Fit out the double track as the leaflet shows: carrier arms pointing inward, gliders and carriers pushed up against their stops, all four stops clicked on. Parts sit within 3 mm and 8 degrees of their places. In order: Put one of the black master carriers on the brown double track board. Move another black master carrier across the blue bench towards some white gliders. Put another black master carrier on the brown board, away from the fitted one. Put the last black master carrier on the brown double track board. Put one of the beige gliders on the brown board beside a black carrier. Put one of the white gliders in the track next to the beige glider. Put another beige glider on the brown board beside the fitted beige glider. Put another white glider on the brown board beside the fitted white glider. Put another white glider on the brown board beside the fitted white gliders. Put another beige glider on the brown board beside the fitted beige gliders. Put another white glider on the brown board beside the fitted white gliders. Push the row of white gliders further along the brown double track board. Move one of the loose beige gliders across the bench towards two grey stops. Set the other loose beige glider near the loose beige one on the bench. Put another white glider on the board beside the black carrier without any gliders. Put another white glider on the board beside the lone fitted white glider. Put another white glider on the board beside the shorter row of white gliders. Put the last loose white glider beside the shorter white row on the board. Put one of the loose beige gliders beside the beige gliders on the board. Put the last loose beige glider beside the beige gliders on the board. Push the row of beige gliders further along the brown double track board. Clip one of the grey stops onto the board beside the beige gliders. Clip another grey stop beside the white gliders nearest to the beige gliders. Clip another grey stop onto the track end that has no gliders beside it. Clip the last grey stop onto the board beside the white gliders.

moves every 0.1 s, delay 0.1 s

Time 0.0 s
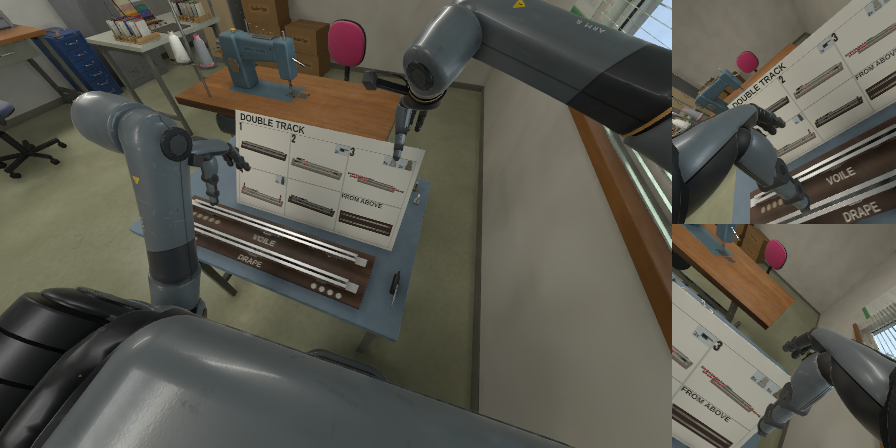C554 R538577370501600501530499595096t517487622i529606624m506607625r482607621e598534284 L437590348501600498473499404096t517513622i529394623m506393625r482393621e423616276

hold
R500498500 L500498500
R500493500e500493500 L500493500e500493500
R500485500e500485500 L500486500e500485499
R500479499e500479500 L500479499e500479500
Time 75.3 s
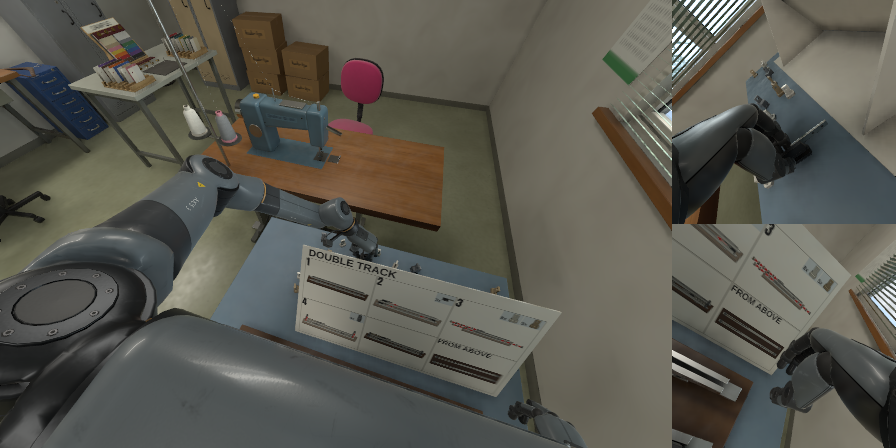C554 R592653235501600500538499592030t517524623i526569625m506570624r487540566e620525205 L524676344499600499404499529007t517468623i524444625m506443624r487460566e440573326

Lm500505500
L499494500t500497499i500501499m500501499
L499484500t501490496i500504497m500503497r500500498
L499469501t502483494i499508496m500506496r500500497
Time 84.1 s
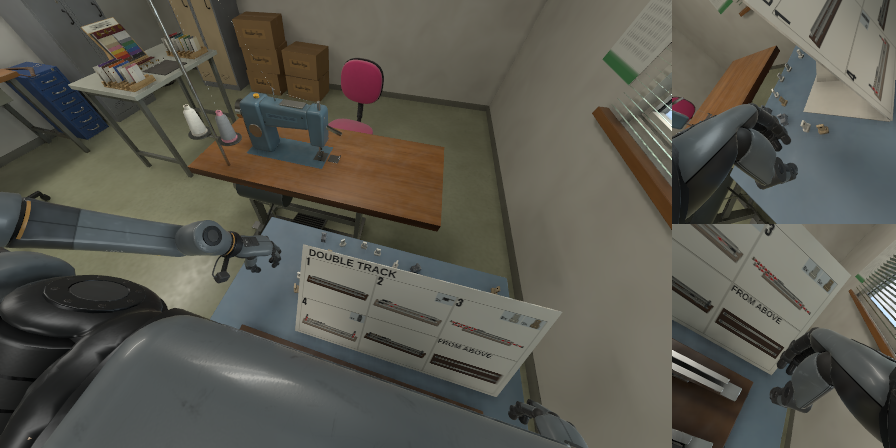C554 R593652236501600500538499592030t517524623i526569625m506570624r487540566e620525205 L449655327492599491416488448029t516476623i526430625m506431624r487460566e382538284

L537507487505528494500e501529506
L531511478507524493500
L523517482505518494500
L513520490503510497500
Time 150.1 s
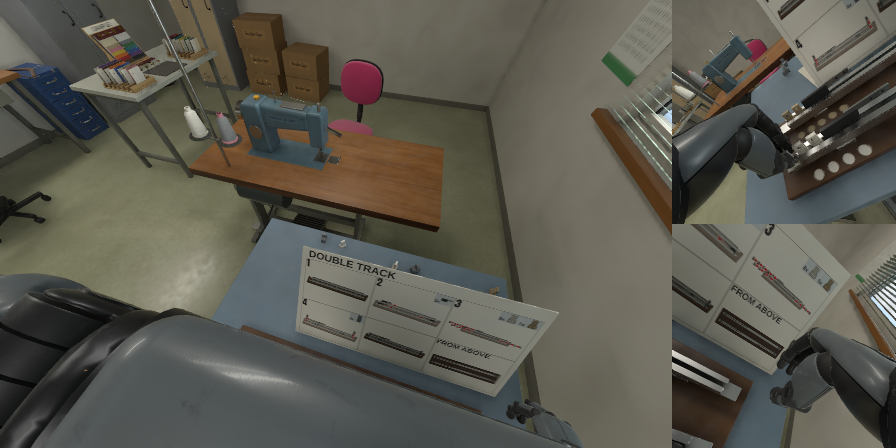C554 R593654236501600500538499592030t517524623i526569625m506570624r487540566e620527204 L428670258504600506477507403001t517463624i524447625m506445624r486457556e378561273

L500500500500500500500
hold
hold
hold
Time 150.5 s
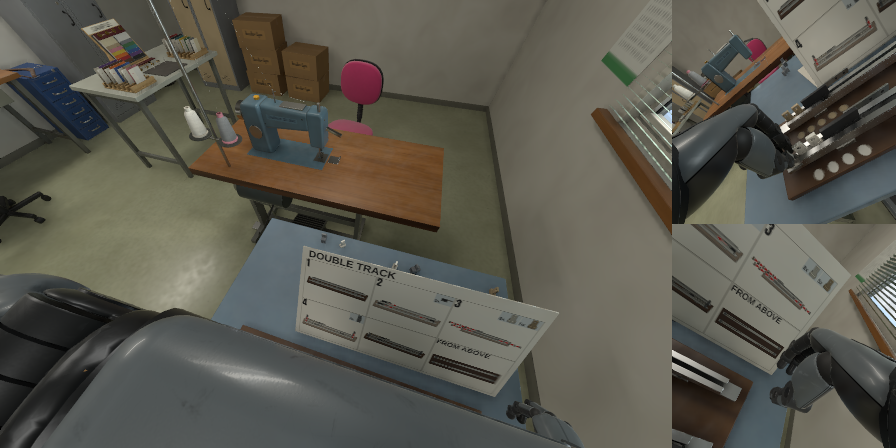C554 R592654236501600500538499592030t517524623i526569625m506570624r487540566e620527204 L428670258504600506477507403001t517463624i524447625m506445624r486457556e378561273

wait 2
Lt502493498i500505498m500502499
Lt500499500i500501500m500501500
Lt500501500i500499500m500499500
Lt500502500i500499500m500498500
Lt500502500i500498500
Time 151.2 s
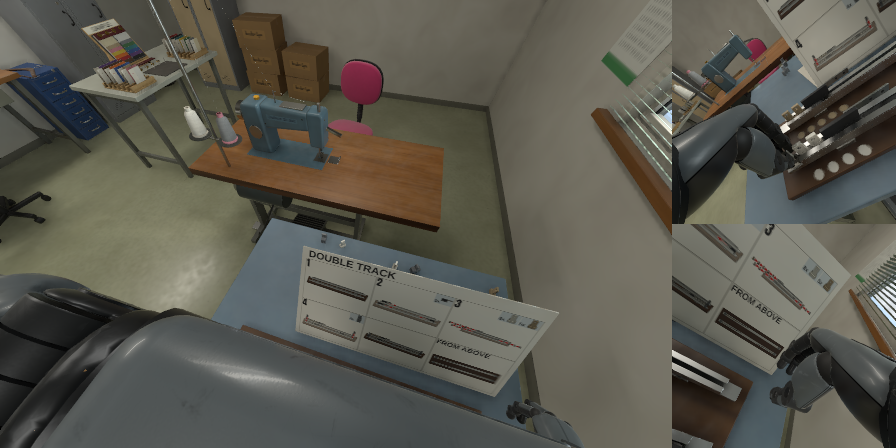C554 R593654236501600500538499592030t517524623i526569625m506570624r487540566e620527204 L428670258504600506477507403003t516465624i524445626m506444624r486457556e378561273

Lt500503500i500497500m500497500
Lt500507500i501490499m500492500r500501503
Lt500511499i501486499m500487500r500501505
Lt500508499m500490500r500501505
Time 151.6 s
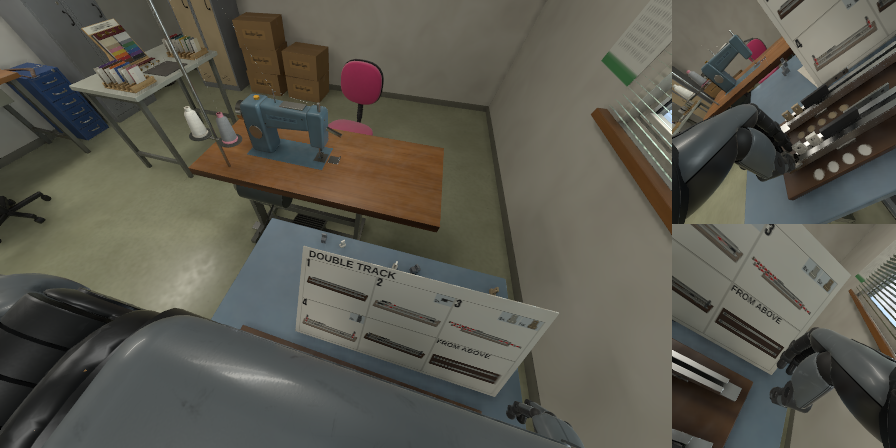C554 R593654235501600500538499592030t517524623i526569625m506570624r487540566e620527204 L428670258504600506477507403010t516468624i524442625m506441624r486457557e378561273

Lr500501505
Li500498500r500501505
Lr500501504
L497500501499501500500r500501503
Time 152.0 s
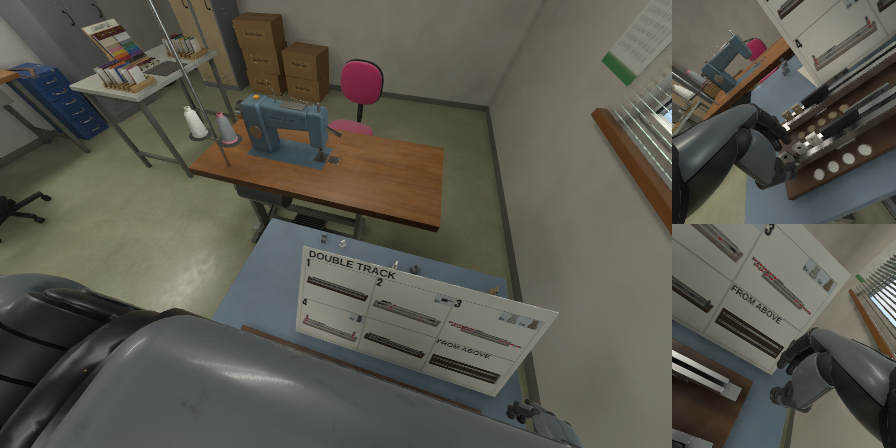C554 R593654235501600500538499592030t517524623i526569625m506570624r487540566e620527204 L428670258504600506477507403029t516476623i526430625m506431624r487459563e378561273

L490500503497503502500
L486502508495504503500
L490506516495503502500
L495508518497502501500
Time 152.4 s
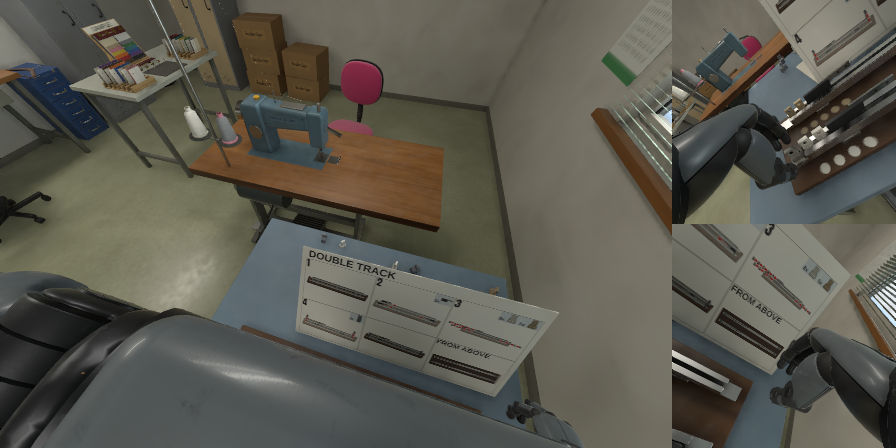C554 R593654236501600500538499592030t517524623i526569625m506570624r487540566e620527204 L425670260501600502473502404029t516476623i526430625m506431624r487460566e378557274

L500508514
L502506509
hold
hold
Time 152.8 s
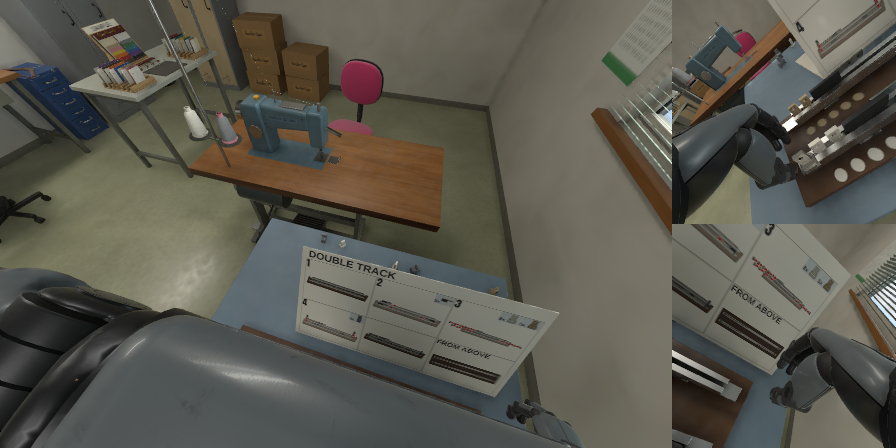C554 R592654235501600500538499592030t517524623i526569625m506570624r487540566e620527204 L424674266500600499472499404029t516476623i526430625m506431624r487460566e378555276

L500500499
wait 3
L501499499
L503498498
L504499498
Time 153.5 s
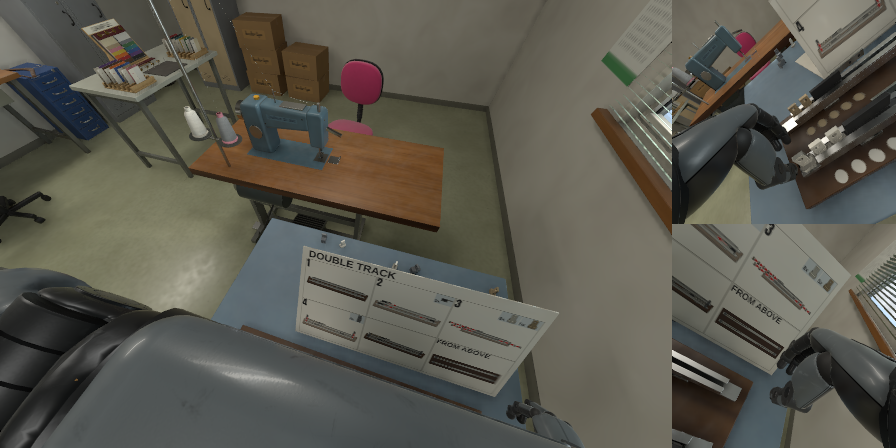C554 R593654235501600500538499592030t517524623i526569625m506570624r487540566e620527204 L424674266501600499472499404029t516476623i526430625m506431624r487460566e378555276

L504500498
L504500499
L505500499
L505500498
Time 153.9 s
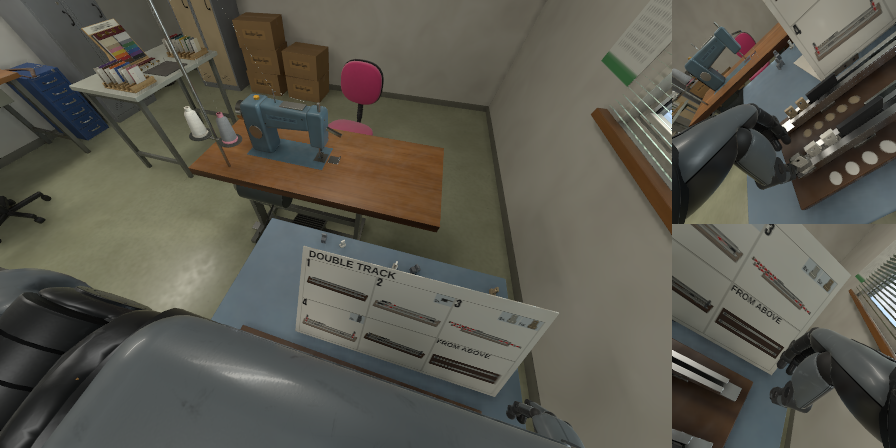C554 R593654236501600500538499592030t517524623i526569625m506570624r487540566e620527204 L426673265501600499472499404029t516476623i526430625m506431624r487460566e378556275

L505500498
L505500498
L506500498
L506500498
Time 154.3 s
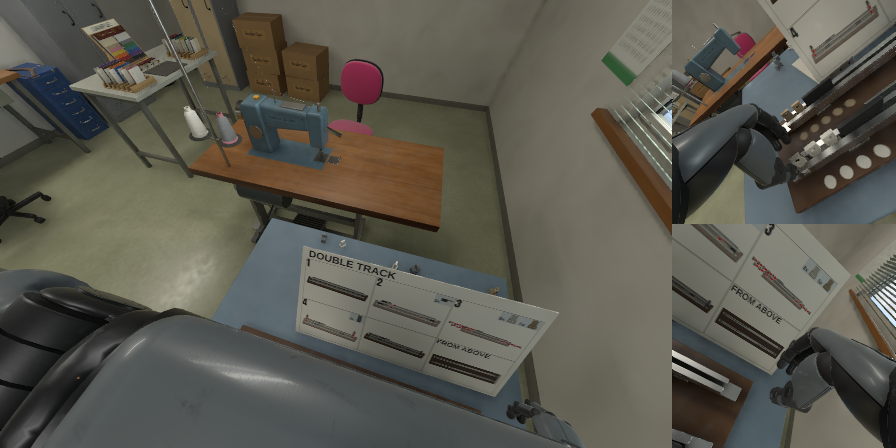C554 R593654236501600500538499592030t517524623i526569625m506570624r487540566e620527204 L428673264500600499472499404029t516476623i526430625m506431624r487460566e378558275

L505500498
L504500499
L505500499
hold
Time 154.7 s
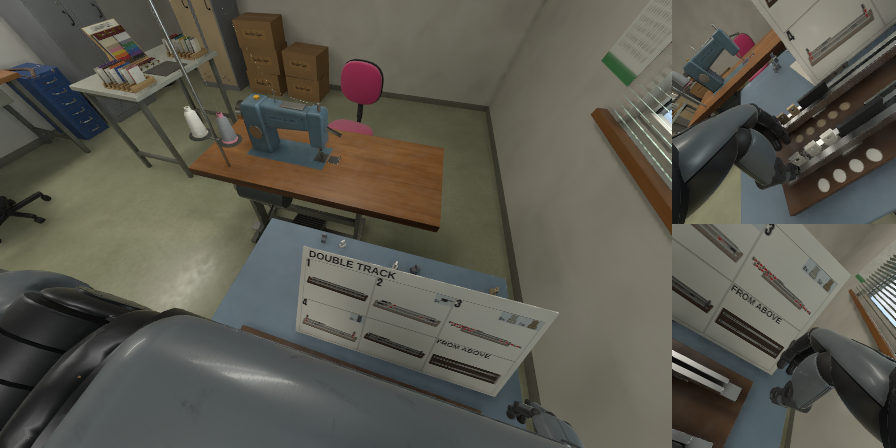C554 R593654235501600500538499592030t517524623i526569625m506570624r487540566e620527204 L430673264500600499472499404029t516476623i526430625m506431624r487460566e379559275

hold
Lt501500501
hold
L500498500
L499490500
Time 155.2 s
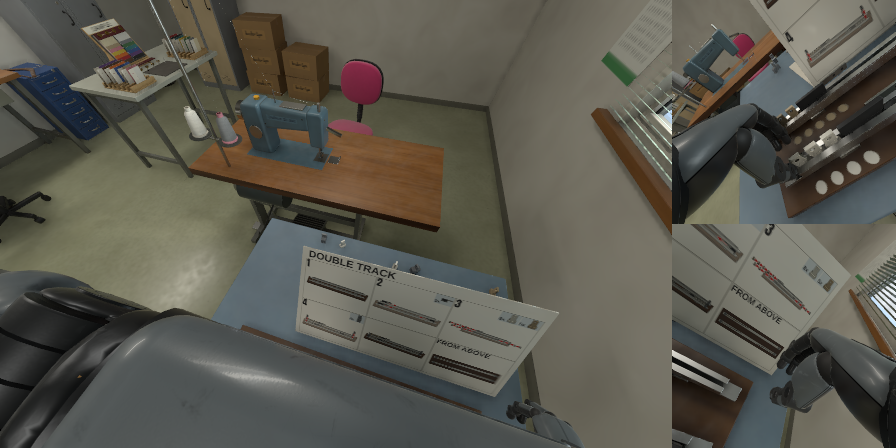C554 R593654235501600500538499592030t517524623i526569625m506570624r487540566e620527204 L431673263500600499472499404029t516476624i526430625m506431624r487460566e379560275

L497480502t501500500
L493467510499502501500
L492457520498504501500
L494460538496507502500
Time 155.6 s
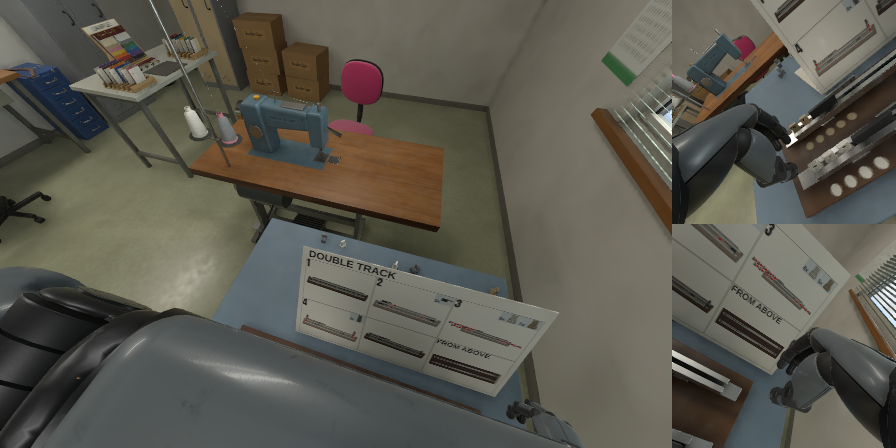C554 R593654236501600500538499592030t517524623i526569625m506570624r487540566e621527204 L429663266499600498470498405029t517476624i526430625m506431624r487460566e378549275

L497469555495511504500
L499474562494513505500
L500476562494514504500
L503478562495517503500
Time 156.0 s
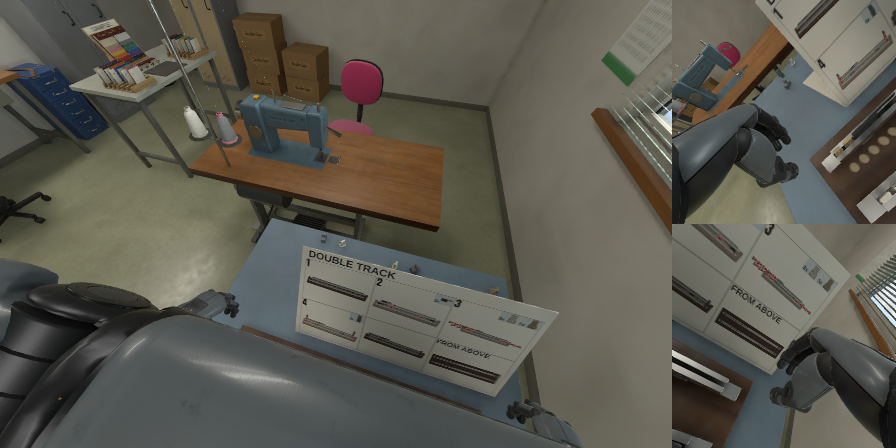C554 R592654235501600500538499592030t517524623i526569625m506570624r487540566e620527204 L428649289492599491455488411029t517476624i526430625m506431624r487460566e383521270

L507481560496519502500
L508487546498516501500e494511492
L508493530499512500500e492517493
L510495521499510499500e494514500
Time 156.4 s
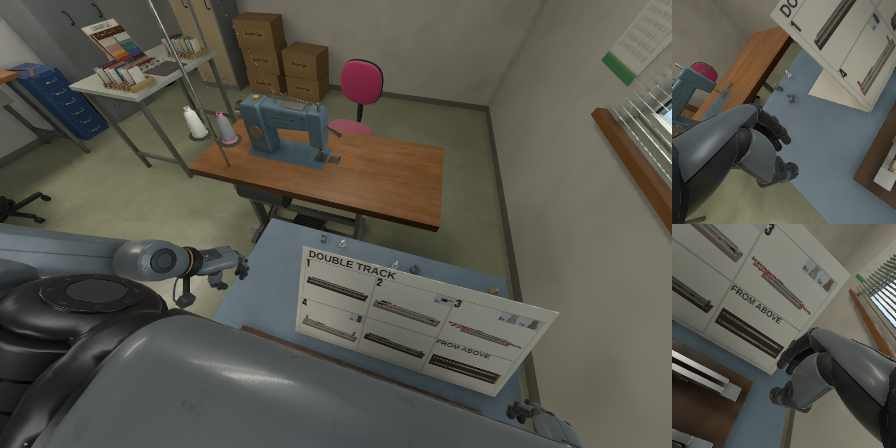C554 R592654235501600500538499592030t517524623i526569625m506570624r487540566e620527203 L430642311487598489435483426029t517476624i526430625m506431624r487460566e384518266

L510495518499509499500e497511507
L510495520499509500500e497510510
L513496525499512499500
L521496538498520497500
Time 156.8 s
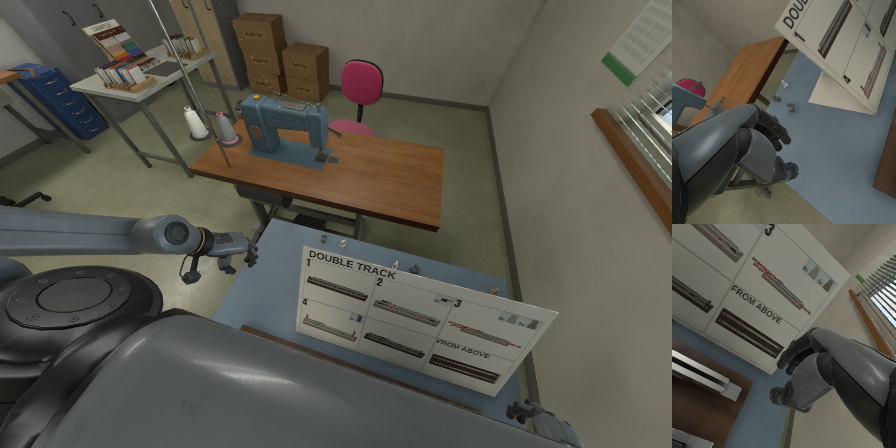C554 R592654236501600500538499592030t517524623i526569625m506570624r487540566e620527204 L436640322486598489423482439029t517476624i526430625m506431624r487460566e382525270

L530495549498527496500
L538495552497530495500
L543498546497530495500
L552501537498529495500
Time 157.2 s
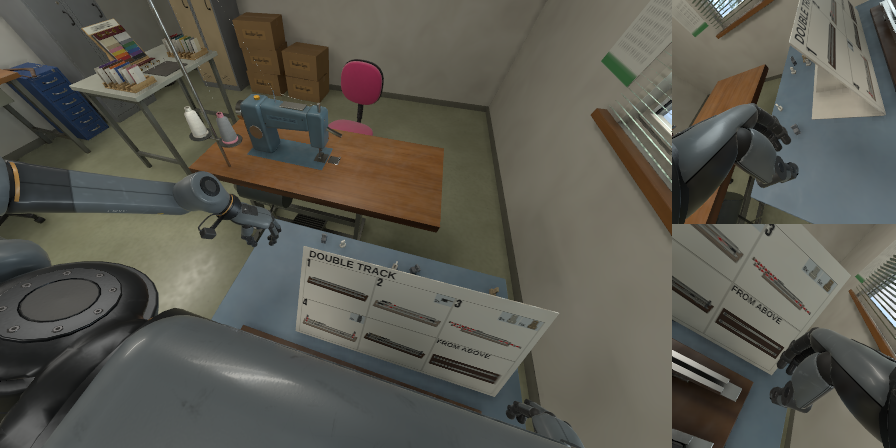C554 R593654235501600500538499592030t517524623i526569625m506570624r487540566e621527203 L452639342488599489404486477029t517476624i526430625m506431624r487460566e387536292

L558503526498526496500
L563505515499522497500
L564508506500519498500
L563510497501516498500
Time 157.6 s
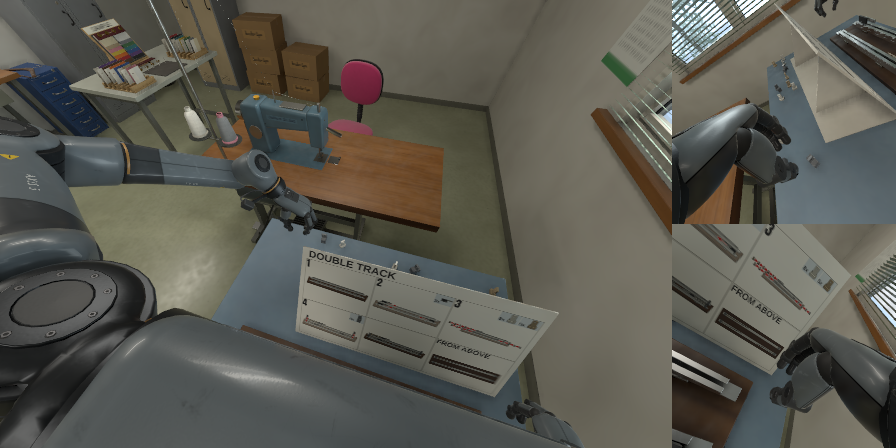C554 R593654235501600500538499592030t517524623i526569625m506570624r487540566e620527204 L475640350490599490401490508029t517476624i526430625m506431624r487460566e397545308

L564511491501513498500
L563512486501510498500
L561513482502508497500
L561512479502508497500
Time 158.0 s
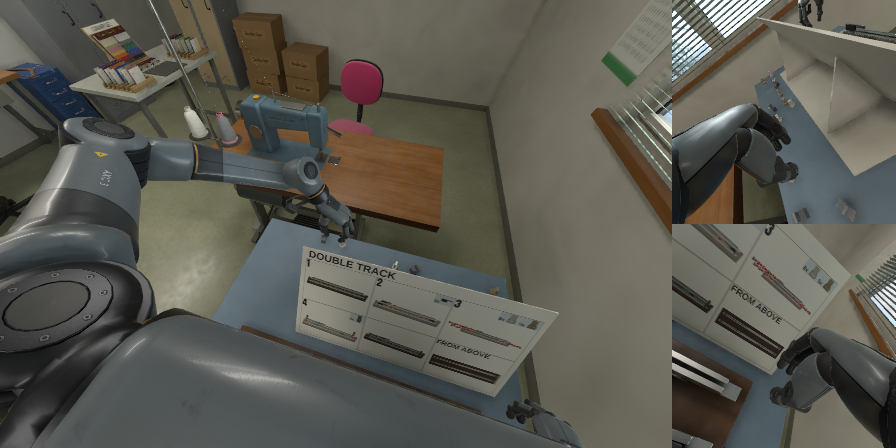C554 R592654235501600500538499592030t517524623i526569625m506570624r487540566e620527204 L506646345491599494404493528029t517476624i526430625m506431624r487460566e419556324

L560511478502507498500
L561511478502506498500
L560512478502506497500
L562512478502507497500
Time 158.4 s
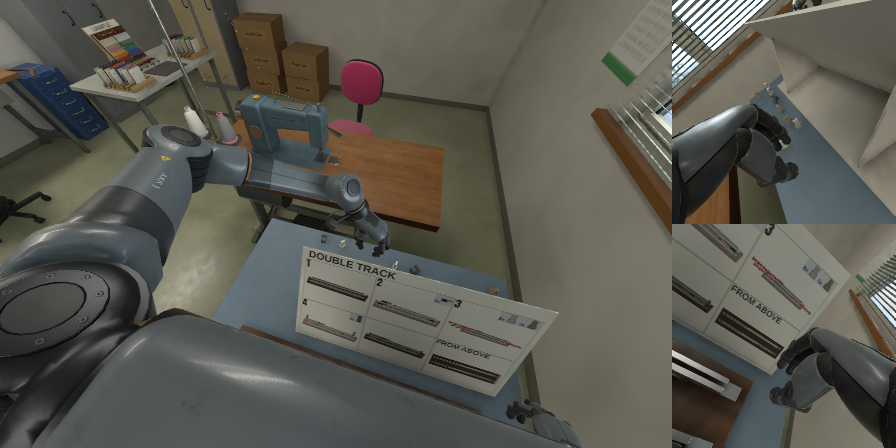C554 R592654235501600500538499592030t517524623i526569625m506570624r487540566e620527204 L529651336493600496407495537029t517476624i526430625m506431624r487460566e434560328

L561512479502507497500
L559513479502507497500
L555515479502506497500
L543520484501504498500
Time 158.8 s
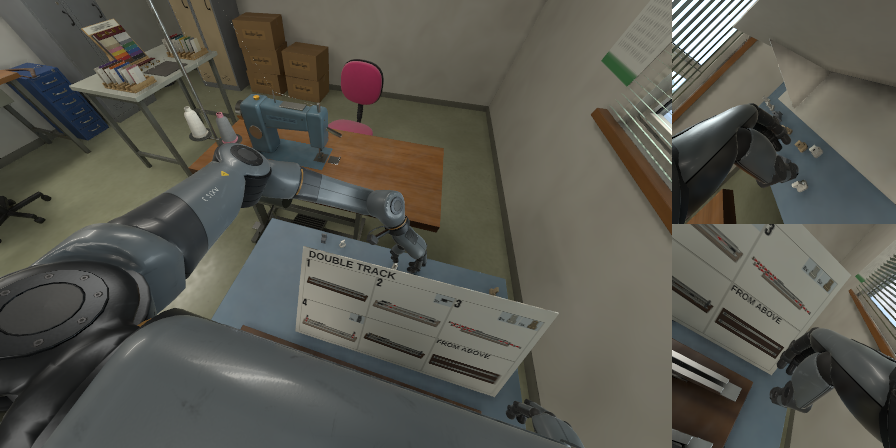C554 R592654235501600500538499592030t517524623i526569625m506570624r487540566e620527204 L558657326497600499412498547029t517476624i526430625m506431624r487460566e462571326

L529525489501503498500
L514525496
L503519500
L499509501
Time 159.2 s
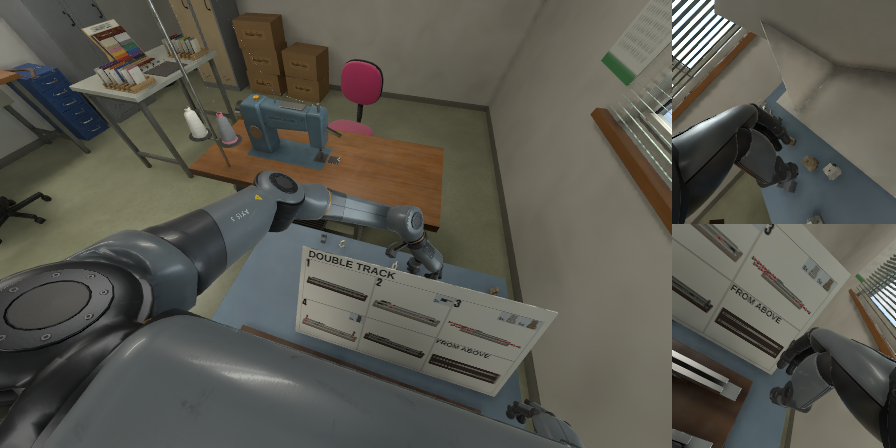C554 R592654236501600500538499592030t517524623i526569625m506570624r487540566e620527204 L566666323498600500413498550029t517476624i526430625m506431624r487460566e471578321

hold
hold
hold
hold
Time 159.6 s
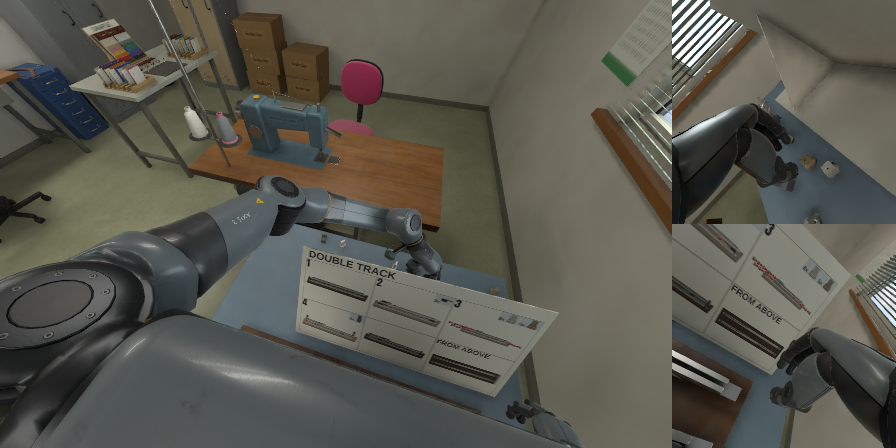C554 R592654235501600500538499592030t517524623i526569625m506570624r487540566e620527204 L566668323498600500413499550029t517476624i526430625m506431624r487460566e472580320

L498507498
L497514496500501500500
L497520495
L497520496
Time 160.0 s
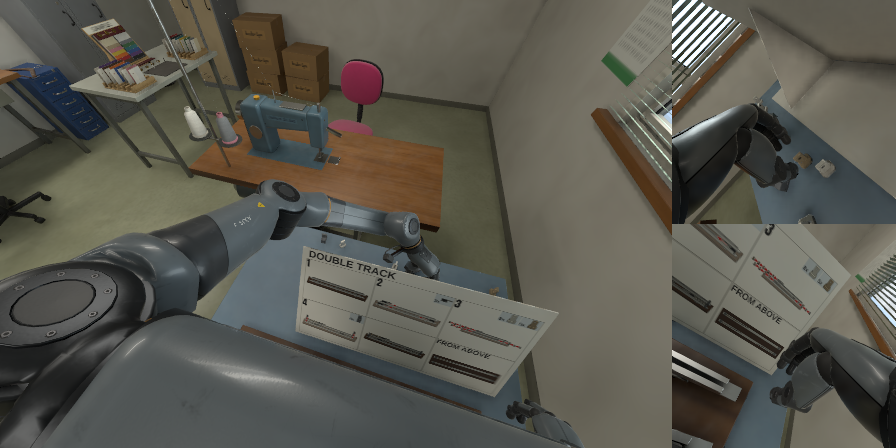C554 R593654235501600500538499592030t517524623i526569625m506570624r487540566e620527204 L565672322498600500414499550029t517476624i526430625m506431624r487460566e472582319

L497516497
L499510498
L500505499
hold
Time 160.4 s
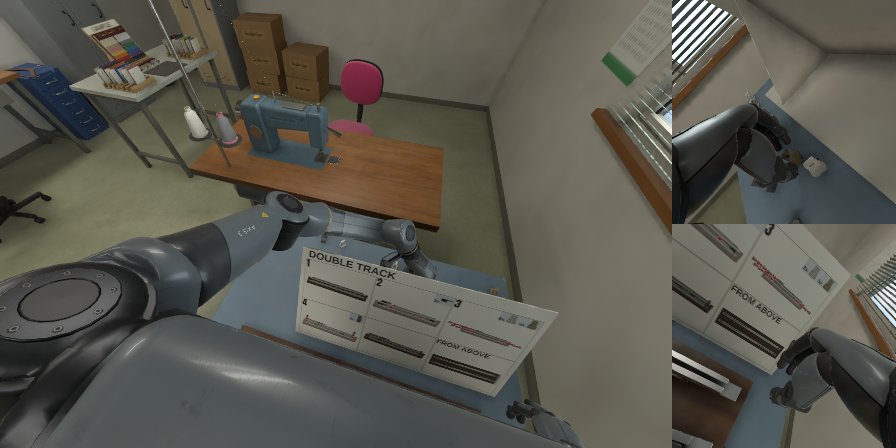C554 R592654235501600500538499592030t517524623i526569625m506570624r487540566e620527204 L564678321498600500414499550029t517476624i526430625m506431624r487460566e473587315

hold
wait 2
Lt500494500i500505500m500505500
hold
Lt500494500i500505500
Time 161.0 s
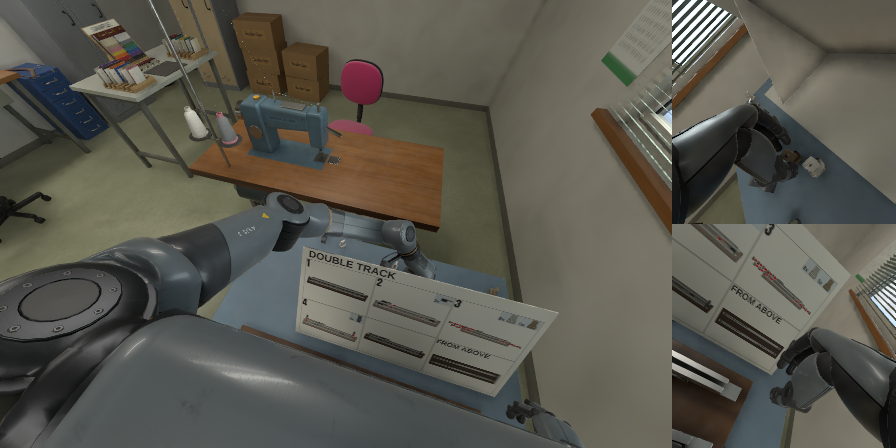C554 R592654235501600500538499592030t517524623i526569625m506570624r487540566e620527204 L564678321498600500414499550024t517474624i525432625m506433624r487460566e473587315

Lt500495500i500505500m500505500
Lt500495500i500505500m500505500
Lt500495500i500505500m500505500
Lt500495500i500505500m500505500
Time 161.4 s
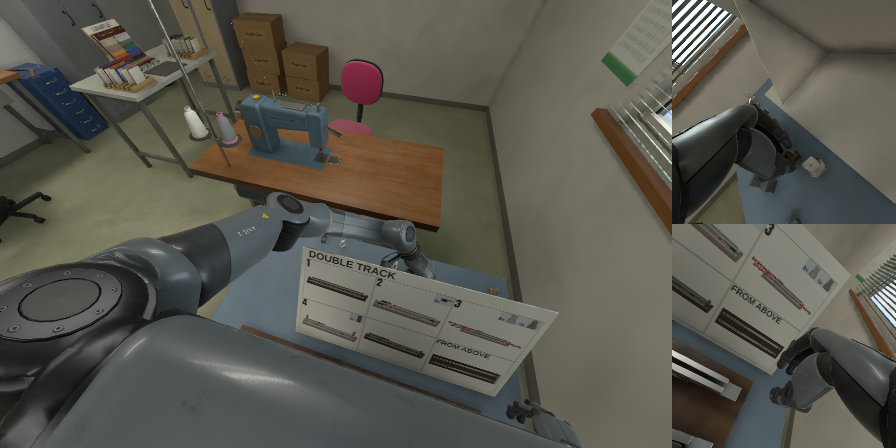C554 R592654235501600500538499592030t517524623i526569625m506570624r487540566e620527204 L564678321498600500414499550012t517467624i525439625m506439624r487460566e473587315

Lt500495500i500505500m500505500
Lt499494500i500505500m500505500
Lt500494500i499506500m500505500
L500494500t500498499i500501500m500501500
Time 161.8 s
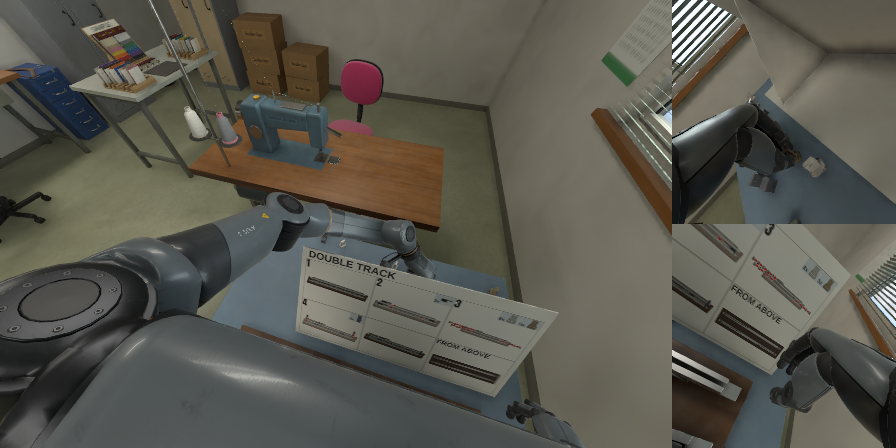C554 R592654235501600500538499592030t517524623i526569625m506570624r487540566e620527204 L564678321498600500414499550002t517462624i524443625m506444625r487460566e473587315

L499485501t501493497i500503498m500502498
L499471501t502488495i500505497m500504497r500500497
L498455502t502485495i499507497m500506497
L487450506498496501500r500500497
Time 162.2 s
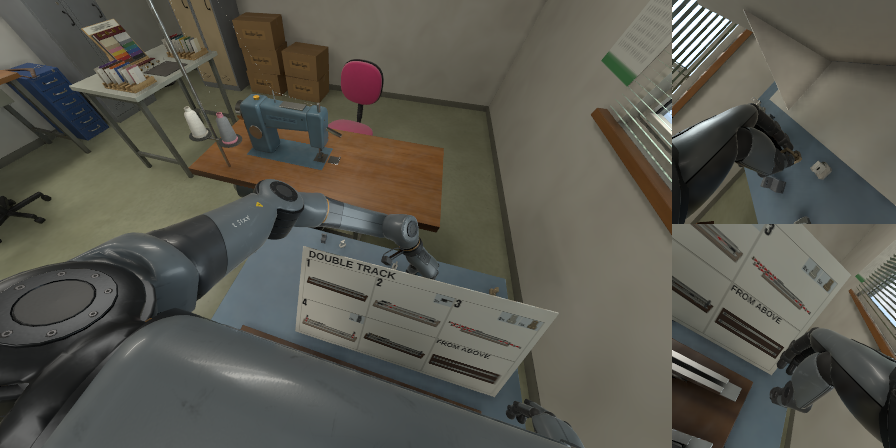C554 R592654235501600500538499592030t517524623i526569625m506570624r487540566e620527204 L564666321498600500414499550000t517460623i524444625m506445624r487460564e469578322

L469456513495490503500t502488496r500500497
L453466519493485504500i499508497r500500497
L444475522492482504500r500500497
L441481523491480503500
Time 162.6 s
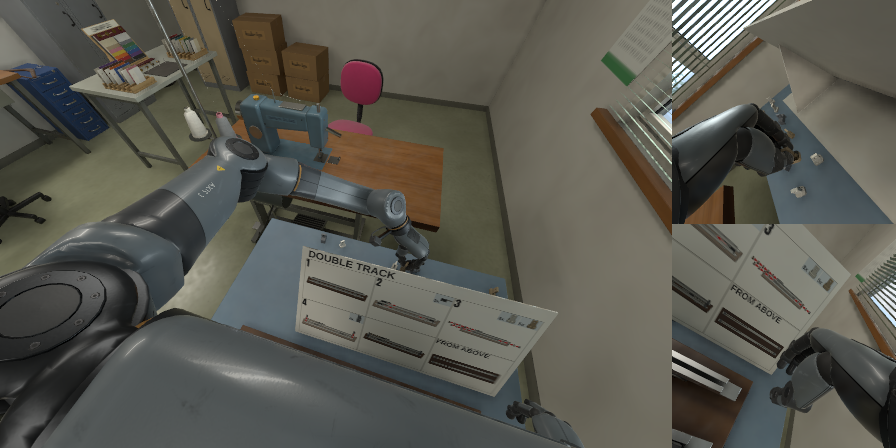C554 R592654236501600500538499592030t517524623i526569625m506570624r487540566e620527204 L550651327495600493407498536000t517459623i524444625m506446624r487460561e455566329

L440481526490480503500r500499497
L440481525490480502500
L441482523491480502500
L437483520491478501500r500499499
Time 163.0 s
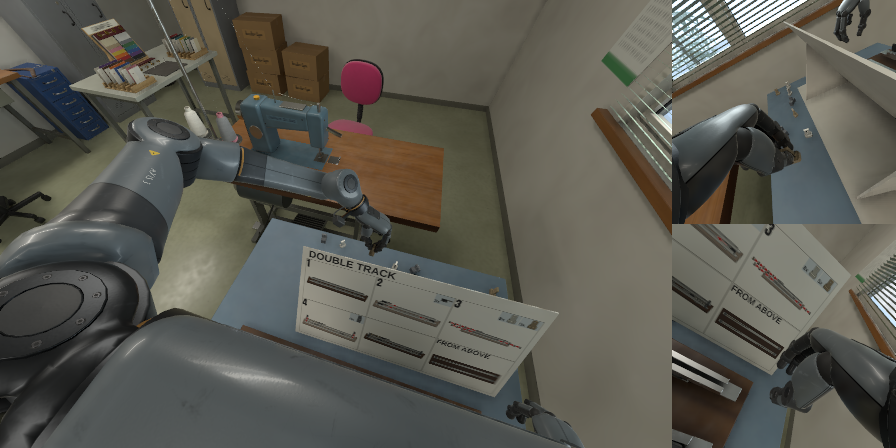C554 R592654235501600500538499592030t517524623i526569625m506570624r487540566e620527204 L521642338497597478400498503000t517459623i524444625m506446624r487459558e425555326

L434485515492477500500
L433489508494475500500
L434493500495473500500
L437498490497472500500
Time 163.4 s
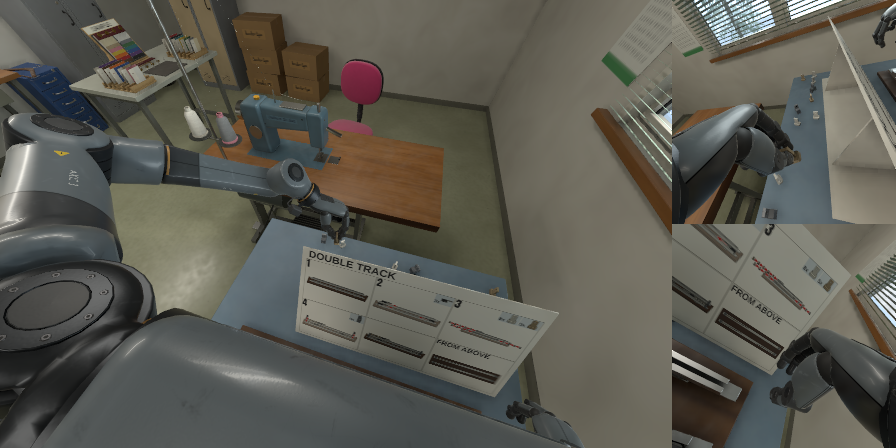C554 R593654235501600500538499592030t517524623i526569625m506570624r487540566e621527203 L496637342506595470404497471000t517459623i524444625m506446624r487458557e406549316

L440503480500471500500
L445508470503470502500
L450515460504470504500
L459518454505473505500
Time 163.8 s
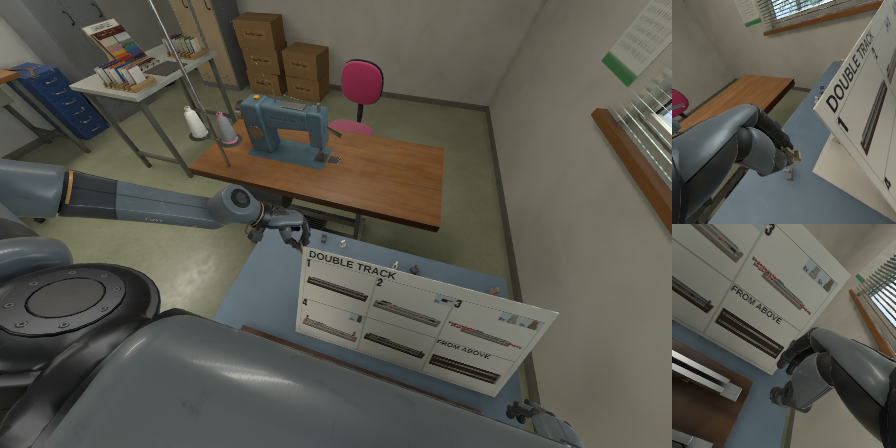C554 R593654236501600500538499592030t517524623i526569625m506570624r487540566e621527204 L469640330518596479430497429000t517459623i524444625m506446624r487458557e385537289

L464521451506474507500
L466522450506475508500
L465522448504477508500
L465520448504478508500
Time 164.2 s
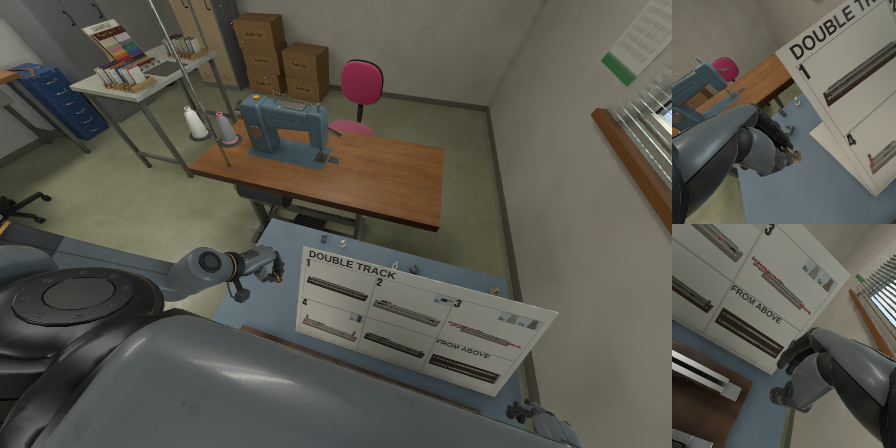C554 R592654236501600500538499592030t517524623i526569625m506570624r487540566e620527204 L455648311514599491458498409000t517459623i524444625m506447624r487458557e382534280

L464519447504480508500
L463518447504484507500
L462515449504488506500e495516495
L469518458503493505500
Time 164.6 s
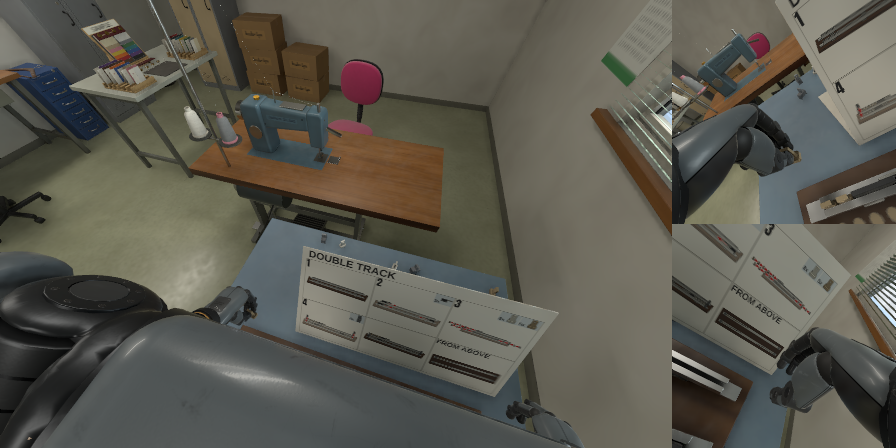C554 R592654235501600500538499592030t517524623i526569625m506570624r487540566e620527204 L439655289505600500484501401000t517459623i524444625m506447624r487458557e380538279

L482528472502497503500
L494531486e499538505
L500527495
L502516500
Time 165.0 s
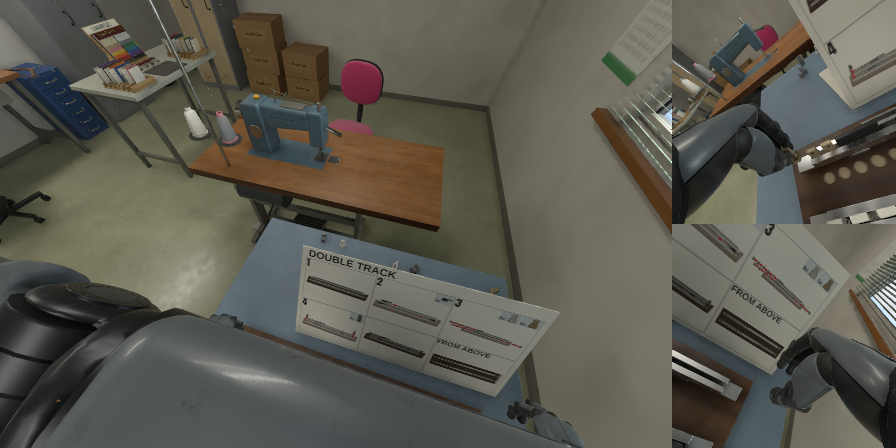C554 R593653236501600500538499592030t517524623i526569625m506570624r487540566e620526204 L432665278502600504489504401000t517459623i524444625m506447624r487458557e379550279

L501507501
hold
hold
hold
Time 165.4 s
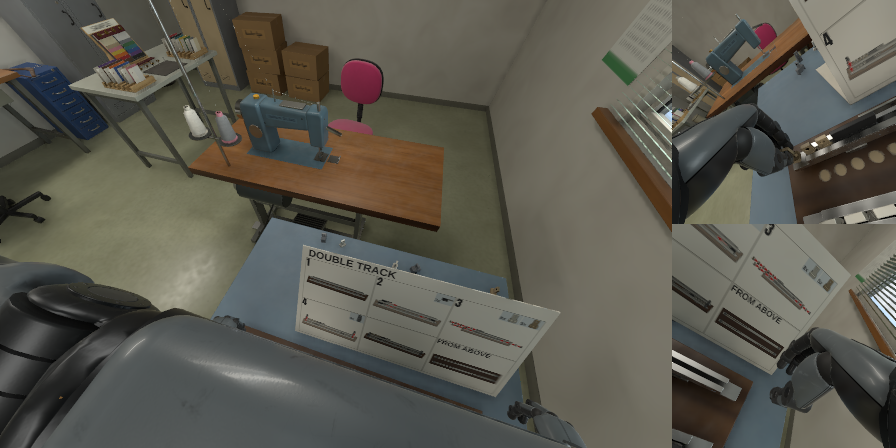C554 R592653236501600500538499592030t517524623i526569625m506570624r487540566e620526205 L432668278501600503488503401000t517459623i524444625m506447624r487458557e379554280

hold
L501500499500497499500
L501502497500492499500
L500503496501489498500
L501504496501491498500
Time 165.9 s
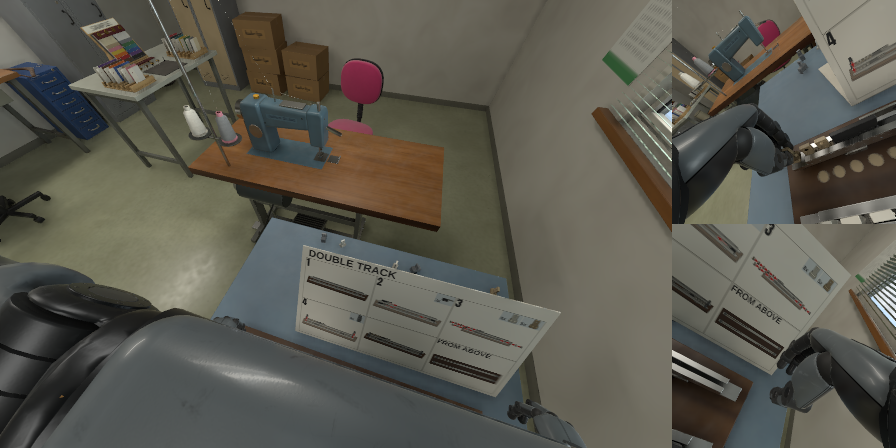C554 R592653235501600500538499592030t517524623i526569625m506570624r487540566e620526204 L432668278502600503496503400000t517459623i524444625m506447624r487458557e380557279

L502504497501494499500t503489496i499509497m500502499r500499499
L502503498500496500500
hold
L500500500500500500500
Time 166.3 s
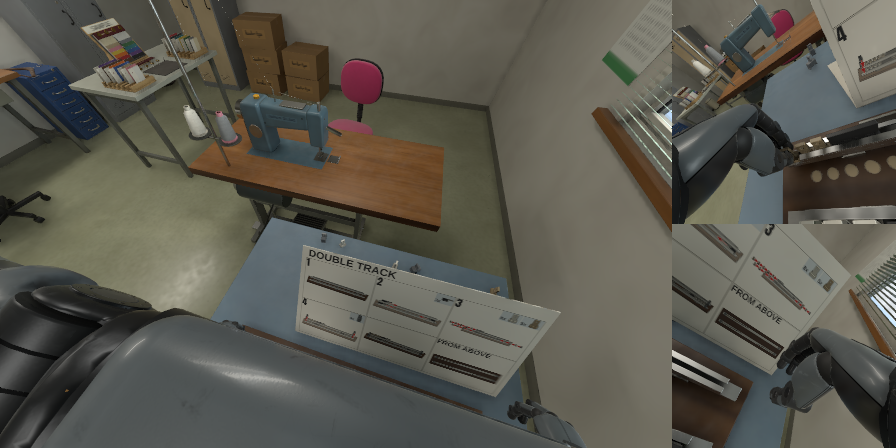C554 R593653235501600500538499592030t517524623i526569625m506570624r487540566e620526205 L433670276504600505504505400000t517459623i524444625m506447624r486457557e380560279

hold
Lt502491497
Lt501496499i500504499m500501500
Lt500501500i500499500m500499500
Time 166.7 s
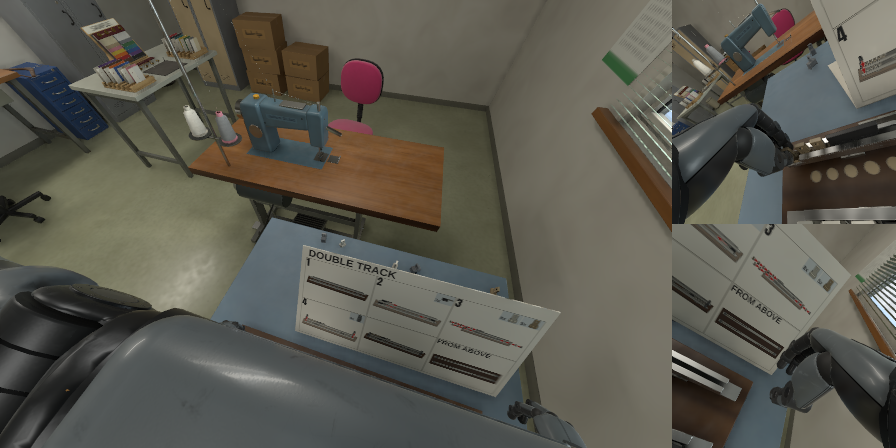C554 R593653236501600500538499592030t517524623i526569625m506570624r487540566e620526204 L433670276504600505504505400000t517459623i524444625m506447624r486457556e380560279

hold
Lt500501500i500498500m500498500
Lt500502500i500498500m500497500
Lt500504500i500496500m500495500
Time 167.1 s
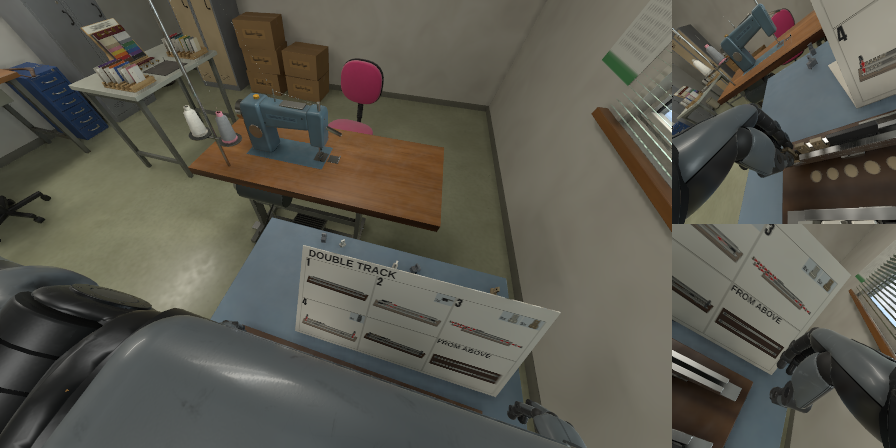C554 R592653236501600500538499592030t517524623i526569625m506570624r487540566e620526205 L433670276504600505504505400001t517461623i524442625m506445624r486457556e380560279

Lt500510500i501491500m500490501r500502504
Lt500513500i501490500m500488501r500501505
Lr500501505
Lm500495500r500501506
